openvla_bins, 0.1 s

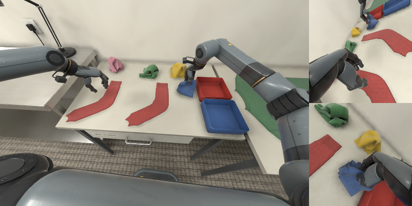R 211 -125 655, 0 84 54, 0 -54 84, 2, tips 18 43 121, 25 61 124, 6 61 124, -13 56 121. L -284 -79 544, 0 61 79, -77 50 -39, 36, tips 17 -20 124, 26 -73 125, 6 -73 125, -15 -74 121. Base. Head 6 52. Camera 1313, 0 -62 -79

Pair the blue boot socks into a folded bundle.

128 128 130 127 127 126 0 128 128 128 128 128 128 128 128 128 128 128 128 128 128 128 128 128 128 96 128 128 128 128 128 128 128 128 128 128 128 128 128 128 128 128 128
